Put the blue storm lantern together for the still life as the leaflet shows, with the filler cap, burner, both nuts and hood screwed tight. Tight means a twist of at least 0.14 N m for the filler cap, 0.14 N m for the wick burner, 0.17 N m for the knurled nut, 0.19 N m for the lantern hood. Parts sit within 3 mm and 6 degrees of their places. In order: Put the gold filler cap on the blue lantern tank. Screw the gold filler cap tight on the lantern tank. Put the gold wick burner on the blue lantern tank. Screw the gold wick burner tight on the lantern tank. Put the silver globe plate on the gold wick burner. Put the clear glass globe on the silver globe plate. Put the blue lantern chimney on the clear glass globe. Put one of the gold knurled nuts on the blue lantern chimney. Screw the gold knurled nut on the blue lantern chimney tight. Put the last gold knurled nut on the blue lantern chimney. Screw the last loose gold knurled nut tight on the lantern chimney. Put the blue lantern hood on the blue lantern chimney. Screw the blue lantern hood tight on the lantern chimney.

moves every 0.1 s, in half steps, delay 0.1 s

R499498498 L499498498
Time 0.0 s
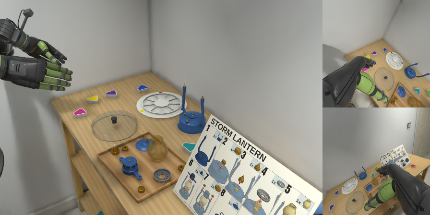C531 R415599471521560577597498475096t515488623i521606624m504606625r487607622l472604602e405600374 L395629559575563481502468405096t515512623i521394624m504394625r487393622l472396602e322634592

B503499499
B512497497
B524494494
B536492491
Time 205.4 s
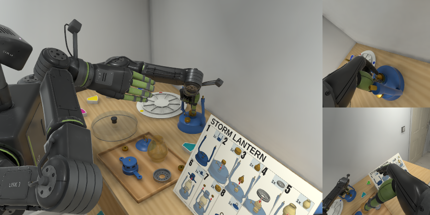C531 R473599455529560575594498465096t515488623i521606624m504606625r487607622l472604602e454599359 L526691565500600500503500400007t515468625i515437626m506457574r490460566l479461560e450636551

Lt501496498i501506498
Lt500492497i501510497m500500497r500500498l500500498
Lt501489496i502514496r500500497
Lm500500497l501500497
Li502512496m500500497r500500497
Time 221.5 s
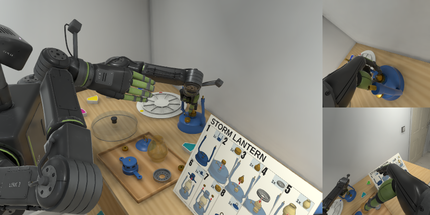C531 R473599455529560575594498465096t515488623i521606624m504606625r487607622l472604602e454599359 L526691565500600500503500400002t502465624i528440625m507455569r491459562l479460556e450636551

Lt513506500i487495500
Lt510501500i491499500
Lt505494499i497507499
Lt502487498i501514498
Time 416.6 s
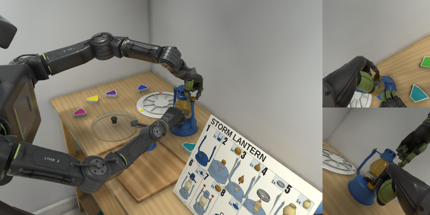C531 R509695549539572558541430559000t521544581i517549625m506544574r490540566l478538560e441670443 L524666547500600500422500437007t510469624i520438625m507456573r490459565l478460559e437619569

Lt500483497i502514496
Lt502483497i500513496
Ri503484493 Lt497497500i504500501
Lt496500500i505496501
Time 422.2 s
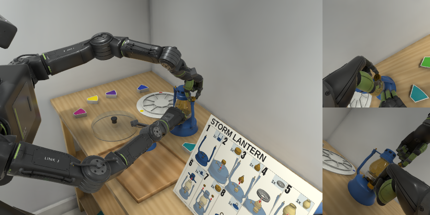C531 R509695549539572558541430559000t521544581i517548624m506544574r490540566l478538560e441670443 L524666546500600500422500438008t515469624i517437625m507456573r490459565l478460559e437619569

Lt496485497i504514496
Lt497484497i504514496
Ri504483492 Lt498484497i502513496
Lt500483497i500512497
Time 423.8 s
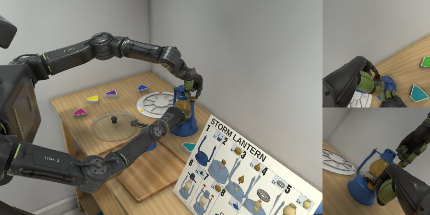C531 R509695549539572557541430559000t521544581i517547624m506544574r490540566l478538560e441670443 L524666547500600500422500437009t516470623i516436625m507456573r490459565l478460559e437619569

Lt497488496i502513496
Ri503486494 Lt496487497i503513496
Lt496487497i504513496
Lt496485497i505514496
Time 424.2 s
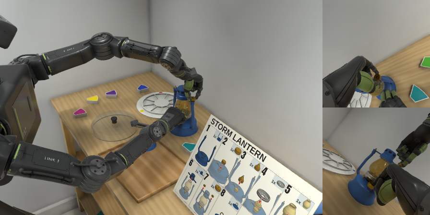C531 R509695549539572558541430559000t521544581i517548625m506544574r490540566l478538560e441670443 L524666546500600500422500438008t514469624i518437625m507456573r490459565l478460559e437619569

Lt497484497i504514496
Lt498484497i502514496
Lt499484497i500513496
Lt501484497
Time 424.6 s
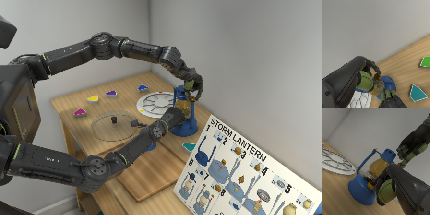C531 R509695549539572558541430559000t521544581i517548625m506544574r490540566l478538560e441670443 L524666546500600500422500438003t506467624i525443625m507456573r490459565l478460559e437619568

Lt494498500i504497501
Lt494501499i506494501
Lt496502499i505493501
Lt502505499i498492500
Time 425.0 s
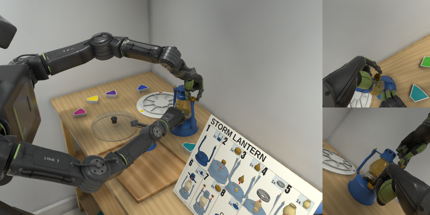C531 R509695549539572558541430559000t521544581i517548624m506544574r490540566l478538560e441670443 L524666547500600500422500437003t499467624i531440625m507456573r490459565l478460559e437619568

Ri503486494 Lt511508500i490492500
Lt516507500i485493500
Ri503487494 Lt514503500i488497500
Ri503486494 Lt508497499i494504499
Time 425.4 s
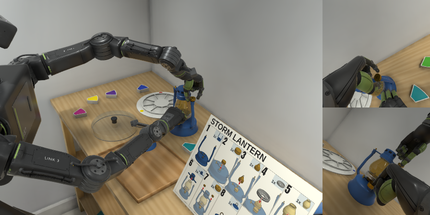C531 R509695549539572557541430559000t521544581i517547624m506544574r490540566l478538560e441670443 L524666547500600500422500437015t512474624i519431625m507456573r490459565l478460559e437619569

Lt503489498i499512498
Lt501485497i502516497
Ri503487494 Lt497487497
Li502513497
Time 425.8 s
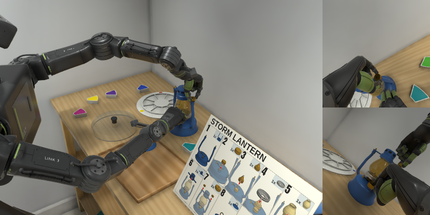C531 R509695549539572557541430559000t521544581i517548624m506544574r490540566l478538560e441670443 L524666547500600500422500437009t517469624i516436625m507456573r490459565l478460559e437619569

Lt496488497i502513496
Ri503485493 Lt496487497i503513496
Lt496486497i505514496
Lt496485497i505514496
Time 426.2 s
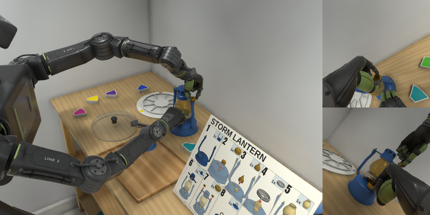C531 R509696549539572558541430559000t521544581i517549625m506544574r490540566l478538560e441670443 L524666546500600500422500438007t513469624i518437625m507456573r490459565l478460559e437619569

Lt496484497i503514496
Lt498484497i501513496
Lt500484497
Ri503484493 Lt495497499i504499500
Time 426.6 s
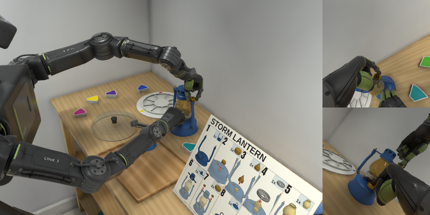C531 R509696549539572558541430559000t521544581i517549625m506544574r490540566l478538560e441670443 L524666546500600500422500438001t505466625i526444624m507456573r490459565l478460559e437619568

Lt493500499i505495501
Lt494501499i506494501
Lt499504500i501493501
Ri503483493 L500500500t507507500i493492500
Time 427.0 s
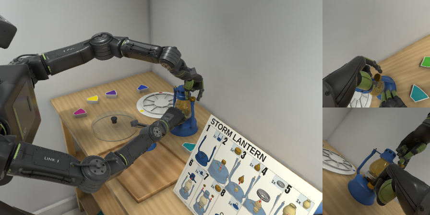C531 R509695549539572558541430559000t521544581i517549625m506544574r490540566l478538560e441670443 L524666547500600500422500437005t499467624i531439625m507456573r490459565l478460559e437619569

Lt514507500i486492500
Ri503484493 Lt516505500i486495500
Ri502486494 Lt510500499i491501499
Lt505492498i498509498
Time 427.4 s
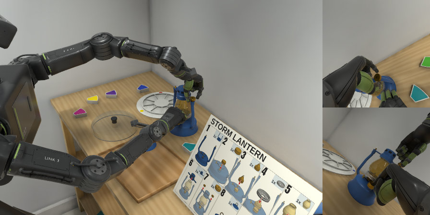C531 R509695549539572558541430559000t521544581i517547624m506544574r490540566l478538560e441670443 L524666547500600500422500437016t514474624i517431625m507456573r490459565l478460559e437619569

Ri502486494 Lt501486497i501515497
Ri501486494 Lt498486497i502514497
Lt497488497i502513497
Lt497488497
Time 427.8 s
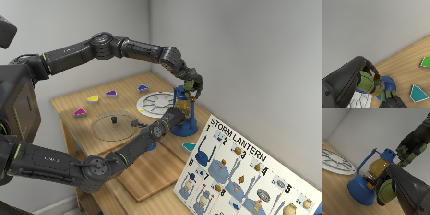C531 R509695549539572558541430559000t521544581i518547624m506544574r490540566l478538560e441670443 L524666547500600500422500438008t516469623i516436625m507456573r490459565l478460559e437619569

Ri502487494 Lt497488497i504513497
Lt496486497i504513496
Lt496485497i505514496
Ri503486494 Lt496484497
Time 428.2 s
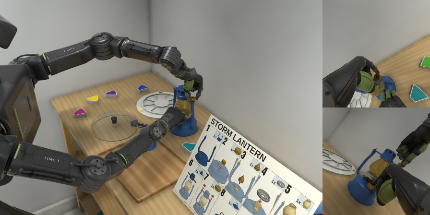C531 R509695549539572558541430559000t521544581i517547624m506544574r490540566l478538560e441670443 L524666546500600500422500438007t512469624i520438625m507456573r490459565l478460559e437619569

Lt498484497i502513496
Ri503487494 Lt499484497i500512497
Ri503487494 Lt494497500i504500501
Lt494499499i505497501
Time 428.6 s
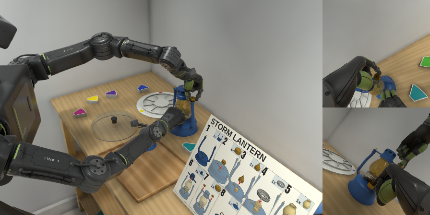C531 R509695549539572558541430559000t521544581i517549625m506544574r490540566l478538560e441670443 L524666546500600500422500438001t505466625i526444625m507456573r490459565l478460559e437619568

Ri503485493 Lt494501499i506495500
Lt498502499i503495500
Lt504505500i496493500
Lt511507500i488492500
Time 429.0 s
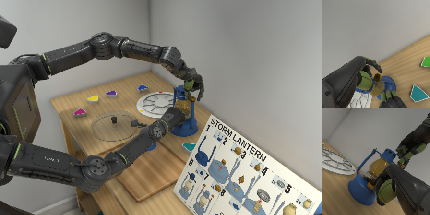C531 R509695549539572558541430559000t521544581i517549625m506544574r490540566l478538560e441670443 L524666547500600500422500437006t499468624i531438625m507456573r490459565l478460559e437619569

Lt516507500i485493500
Lt513503500i489498500
Lt507495499i495506499
Ri503485494 Lt502488498i500513498
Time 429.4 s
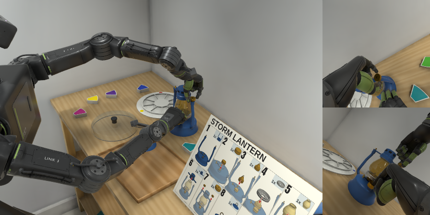C531 R509695549539572558541430559000t521544581i517549625m506544574r490540566l478538560e441670443 L524666547500600500422500437016t516474624i516431625m507456573r490459565l478460559e437619569

Lt501485497i502515497
Lt497488497i502513497
Lt497488497
Ri503486494 Lt496488496i503513496
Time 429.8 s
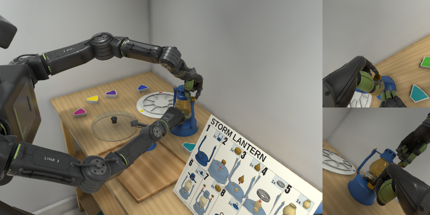C531 R509695549539572558541430559000t521544581i517548625m506544574r490540566l478538560e441670443 L524666547500600500422500438008t516469624i516436625m507456573r490459565l478460559e437619569

Lt496487496i504513496
Ri502487495 Lt496486497i505514496
Ri502488495 Lt496485497i504514496
Lt497484497i502513496
